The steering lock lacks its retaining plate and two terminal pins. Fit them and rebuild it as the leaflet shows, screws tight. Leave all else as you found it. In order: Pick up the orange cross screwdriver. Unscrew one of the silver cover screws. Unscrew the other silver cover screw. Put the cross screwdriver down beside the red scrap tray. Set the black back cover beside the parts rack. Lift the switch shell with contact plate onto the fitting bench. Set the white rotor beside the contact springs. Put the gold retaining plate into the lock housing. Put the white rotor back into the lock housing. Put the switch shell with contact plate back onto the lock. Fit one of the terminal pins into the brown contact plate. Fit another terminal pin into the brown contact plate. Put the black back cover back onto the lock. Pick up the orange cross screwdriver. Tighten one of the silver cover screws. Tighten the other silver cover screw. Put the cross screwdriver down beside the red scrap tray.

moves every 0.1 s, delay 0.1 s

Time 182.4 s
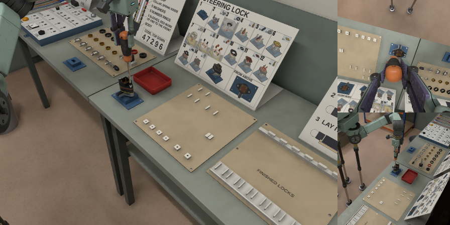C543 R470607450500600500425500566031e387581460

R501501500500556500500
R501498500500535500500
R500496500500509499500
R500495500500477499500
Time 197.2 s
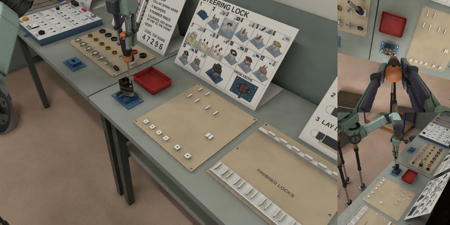C543 R470608450500600500577500436031e386579459

R500501499500559500500e500503501
R500501500500559500500e499500500
R500501500500558500500e501502501
R500501500500559500500e499500500
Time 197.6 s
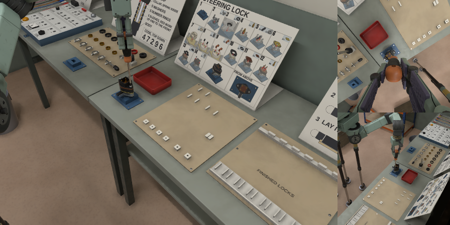C543 R470608450500600500500500400031e387581460

R500501500500558500500e501502501
R500501500500559500500e500500500
R500501500500560500500e498496498
R500501500501558500500e500500500
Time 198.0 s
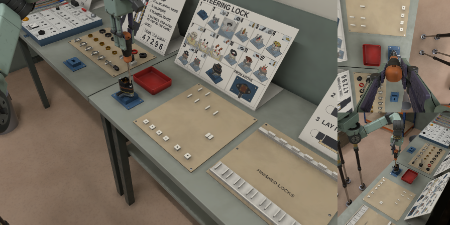C543 R470608450500600500423500436031e387581460

R500501500501558500500e499500500
R500501501500558500500e500501500
R500501501500559500500e499501500
R500501500501558500500e499499500
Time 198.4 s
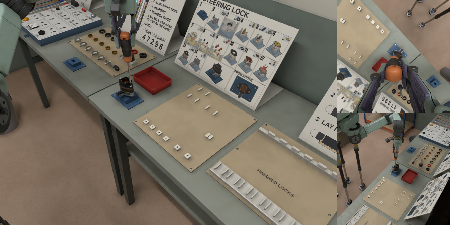C543 R470608450500600499401500517031e387581460

R500501500501559500500e500501501
R500501500500559500500e499500500
R501501501500558500500e501504501
R501501500500556500500
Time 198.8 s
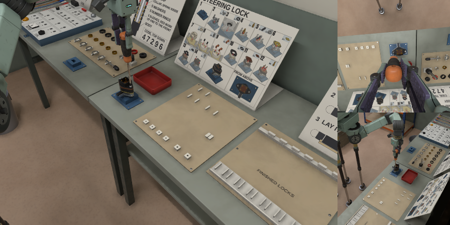C543 R469608450500600500450500587031e387581460

R501498500500534500500
R500496500500508499500
R500495500500477499500
R499497500500454500500
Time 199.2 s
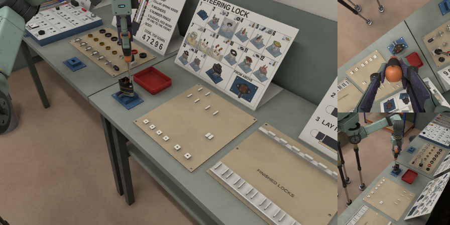C543 R470607450500600500483500598031e389584461

R500499500500444500500e489476489
R500500500500441500500e491480491
R500499500500442500500
R500500500500441500500e494485491
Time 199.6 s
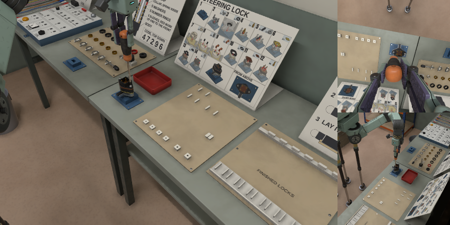C543 R470606450500600500416500554031e385576458

R500500500500441500500e496491494
R500499500500441499500e499500500
R500499500500443500500e500502502
R500500500500442500500e500499499
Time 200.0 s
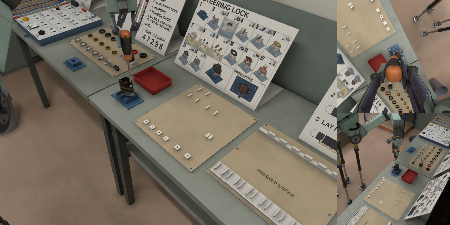C543 R470606450500600500405500470031e383572456

R500500499500441500500e500499499
R500500500500441500500e500499499
R500500500500442500500e500499500
R500500500500441500500e501502501
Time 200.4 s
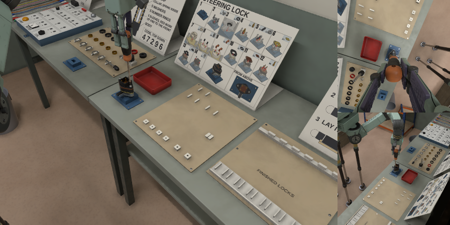C543 R470606450500600500461500408031e383572455

R500500500500441500500e501502501
R500500500500441500500e500499499
R500499500500442500500e500499500
R500499500500441500500e499498499
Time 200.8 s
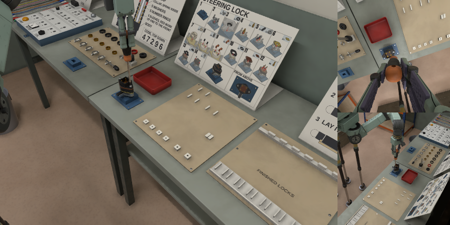C543 R470607450500600500546500411031e384572456

R500500500500441500500e499498499
R500500501500441500500e499498499
R500500500500441500500e500501501
R500500500500445500500e500502501
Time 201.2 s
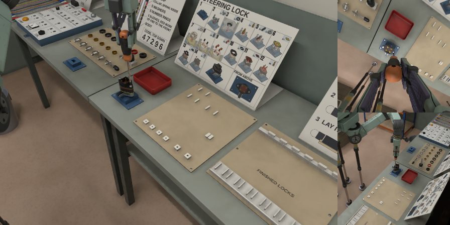C543 R470606450500600500598500479031e383571455

R500500500500466500500
R500499500500487500500
hold
R500500500
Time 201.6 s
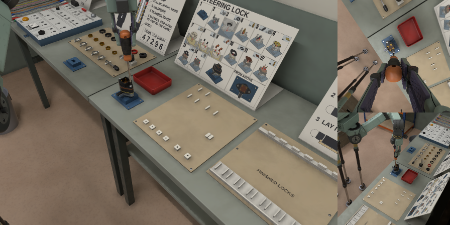C543 R470606450500600500598500520031e383571455

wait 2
R499500501
R499503501
R500505500500504500500
R501504500500524500500e505514508
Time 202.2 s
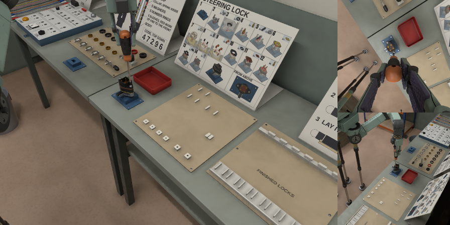C543 R469607450500600500598500520031e383571455

R501501500500546500500e509522512
R501501500500556500500
R500501500500559500500
R500501499500559500500e504510505
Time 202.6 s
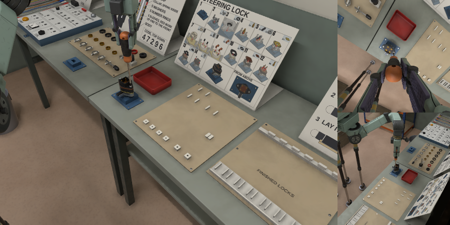C543 R470608450500600500594500465031e386579459

R500501499500558500500e498497499
R500501499500559500500e499498499
R500501500500560500500e500501500
R500501500500559501500e501501500
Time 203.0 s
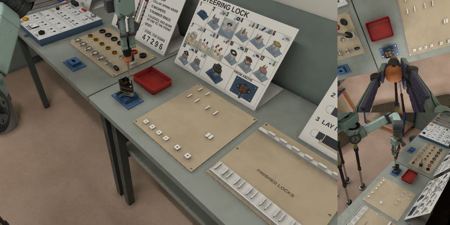C543 R470608450500600501533500406031e386581460

R500501500500559501500e501502501
R500501500500559500500e499500500
R500501501500559500500e500502501
R500501500500559500500e500500500
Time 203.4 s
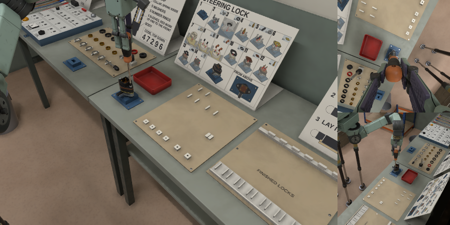C543 R470608450500600500448500415031e387581460

R500501500500559500500e498497499
R500501500501558500500e500500500
R500501501501559500500e499498499
R500501501500559500500e500502501
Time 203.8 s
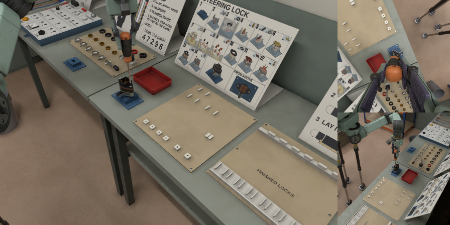C543 R470608449500600500401500485031e387581460

R500501501500560500500e499500500
R500501500501559500500e500500500
R500501500501559500500e500502501
R501501500500559500500
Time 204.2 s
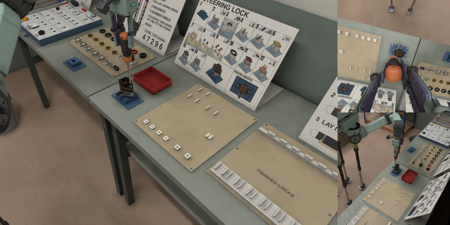C543 R470608450500600500425500566031e387581460

R501501500500555500500e504510504
R501498500500534500500e499498499
R500496500500509499500e495489495
R500495500500478499500e492483492
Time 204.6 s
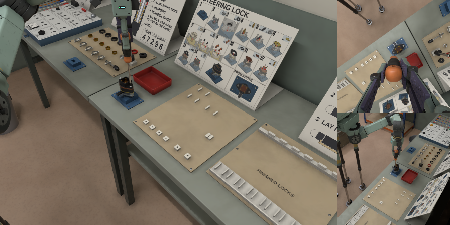C543 R470608450499600500488500599031e388583461

R499497500500454499500
R500499500500443500500e493484492
R500500500500442500500
R500499500500442500500e495485492
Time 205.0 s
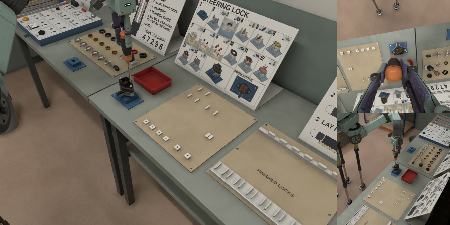C543 R470607450500600500438500578031e385576458

R499499500500441500500e496491495
R500500500500442499500e500500500
R501500500500442500500e501503502
R501500500499442500500e501500500
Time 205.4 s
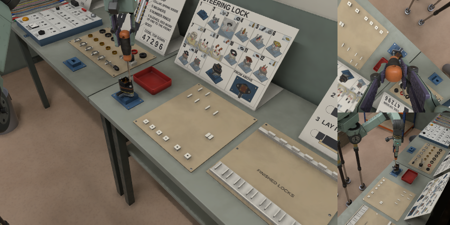C543 R470607450500600500400500503031e383572456

R500500500500442500500e500500500
R499500500500441500500e499500500
R500499500500442500500e499498499
R500500500500440500500e500500500
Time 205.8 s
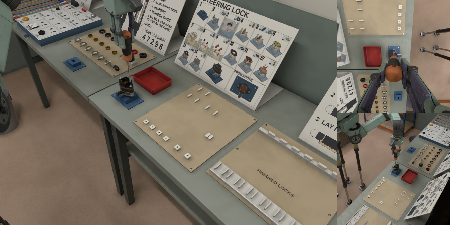C543 R470607450500600500433500426031e384572456

R500500500500441500500e501502501
R500500500500441500500e500500500
R500499500500442500500e500500500
R500499500500441500500e500499499
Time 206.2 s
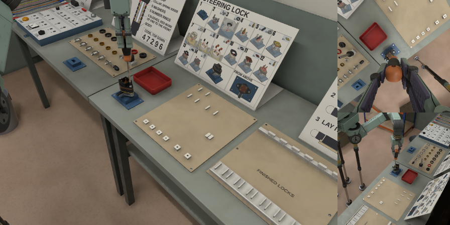C543 R470607450500600500514500401031e384572456

R500500500500442500500e499498499
R500500500500440500500e500500500
R500500500500440500500e499499500
R500500500500442500500e500501501
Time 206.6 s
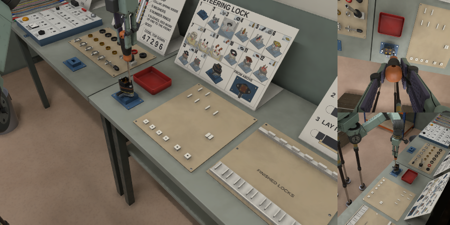C543 R470607450500600500585500448031e383572456

R500500500500445500500e499497498
R500500500500465500500
hold
hold
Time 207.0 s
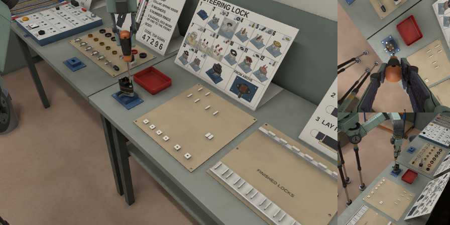C543 R470607450500600500598500517031e383571455

R500500500500500500500
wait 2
R500499501
R500500501
R500503500
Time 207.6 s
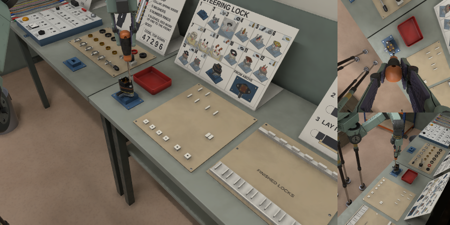C543 R470607450500600500598500519031e383570455

R500505500500503500500
R500504500500523500500
R500502500500544500500
R500501500500554500500
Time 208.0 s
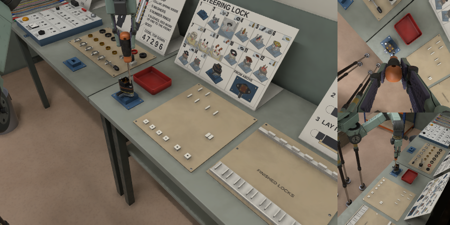C543 R470608450500600500600500496031e383572456

R500501500500556500500
R501501500500556500500e506514507
R501501500500557500500e505510505
R501501500500557500500e501503501
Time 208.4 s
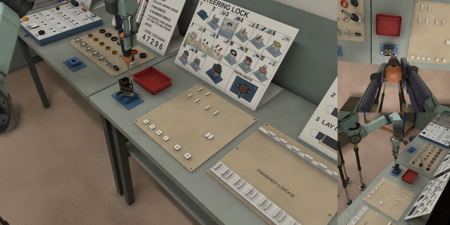C543 R470608450500600500565500424031e386580460

R500501500500556500500e500501500
R500501499500555500500e499500500
R500501499500556500500e499498499
R500501499500556500500e500500500
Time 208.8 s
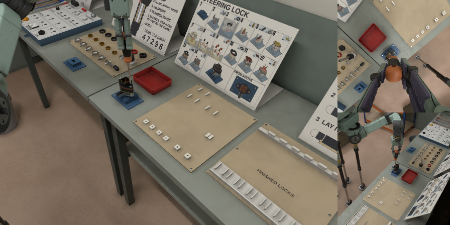C543 R470608450500600500488500401031e387581460

R500501500500557500500e498500500
R500501500500557500500e501504502
R500501500500557500500e499501500
R500501500500556499500e498500500
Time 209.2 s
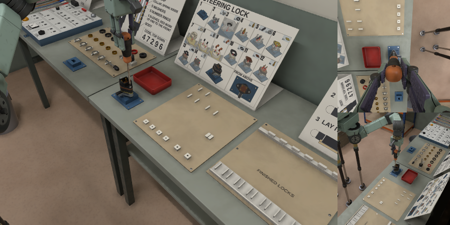C543 R470608449499600500418499443031e387581460

R500501500501554499500e497498499
R501501500501533499500
hold
R501501501500503499500
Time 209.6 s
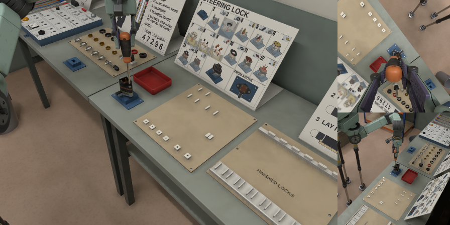C543 R469608449499600500400499499031e387581460

hold
hold
R500501499501521499500e496498499
R499501499501541499500e495499500
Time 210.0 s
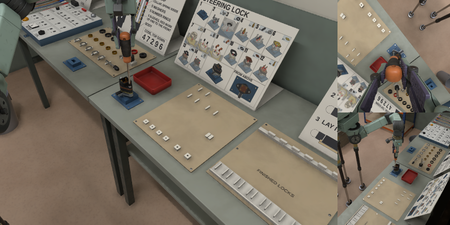C543 R469608450499600500400499503031e387581460

R498501499500548499500e496500500
R499501500500546500500e498501500
R500501500500530500500
R500501500500513500500
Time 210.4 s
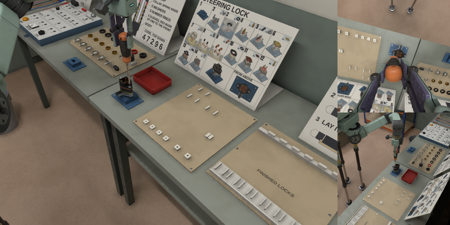C543 R469608449500600500421500561031e386580460

hold
hold
R500501500500514500500
R500501500500524500500e501502501
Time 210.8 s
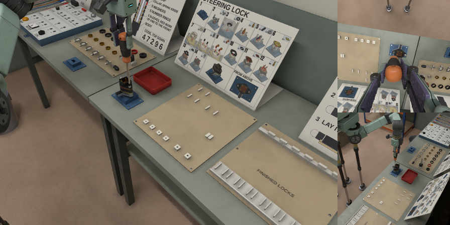C543 R469608449500600500425500566031e386581460

R500501500500519500500
R500501500500509500500
hold
hold
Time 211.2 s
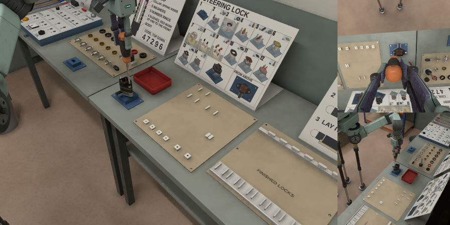C543 R469608449500600500439500579031e386582460

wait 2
R500497500
R500493500500498500500
R500487499500479500500
R500483498500457500500e495472487
R500491499500445500500e491471485
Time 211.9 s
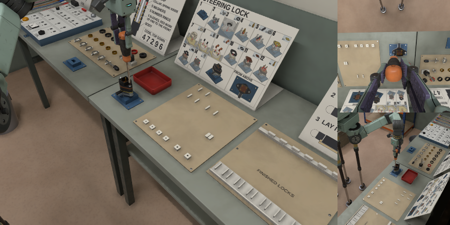C543 R469606449500600500430500572032e386579459

R501503501500444500500e493485491
R501502501500444500500e497494496
R500496501500442500500e500498499
R498495503500443499500e498498499
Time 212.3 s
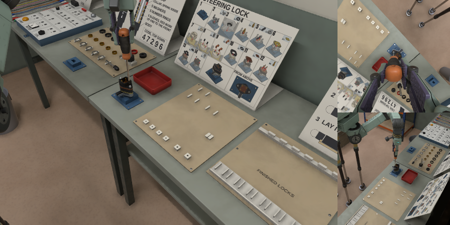C543 R469604449500600500400500497031e384571455

R495498506500443499500e495499499
R494500508500443500500e495502501
R493500509500442500500e494501500
R493500509500443500500e493499499
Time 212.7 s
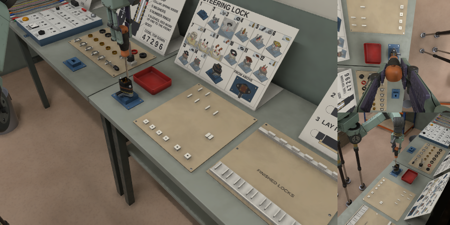C543 R468603451500600500437500423031e382571455

R493499509500444500500e494500499
R493499509500443500500e493498498
R492500509500442500500e493501499
R492500508500443500500e492498498
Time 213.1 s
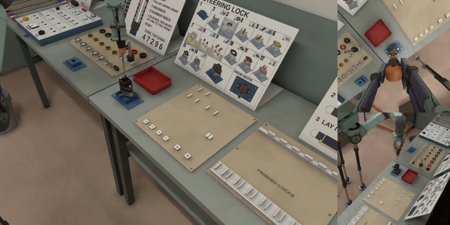C543 R465603455500600500505500400031e379571454

R493500508500444500500e493500499
R493499508500443500500e495503501
R494500507500444500500e495500499
R495501506500443500500e495500499
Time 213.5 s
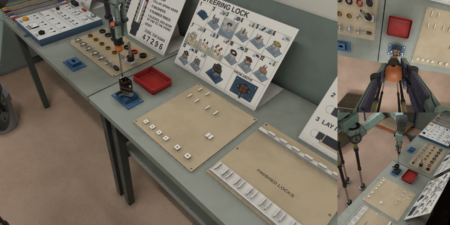C543 R462603459500600500585500447031e376571454

R496502504500443500500e496499499
R498504502500442500500e497500499
R499504500500442500500e499503502
R500503499500443500500e498498498
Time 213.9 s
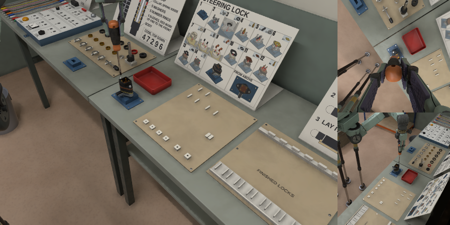C543 R460604461500600500596500529031e374571454

R500502499499448500500e499499499
R500501500500467500500e500503502
R500500500500487500500
hold
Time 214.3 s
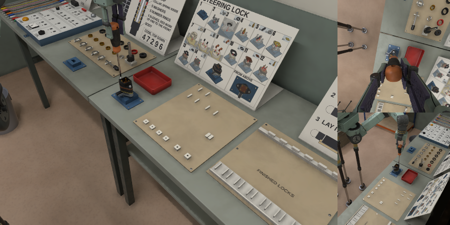C543 R460605461500600500554500584031e374571454

hold
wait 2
R500501500
R499502500
R499504500
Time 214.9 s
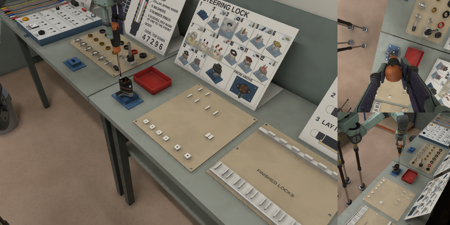C543 R460605461500600500552500585031e374571454

R499506500500504500500
R500504500500523500500
R500501500500544500500
R500501501500554500500e507524513
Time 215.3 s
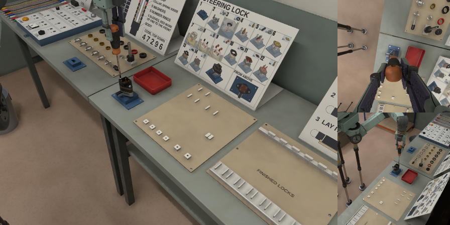C543 R459607461500600500564500577031e374574455

R500501501500558500500e506522511
R500501501500558500500e503511505
R500501500500557500500e500502501
R500501500500557500500e500502501
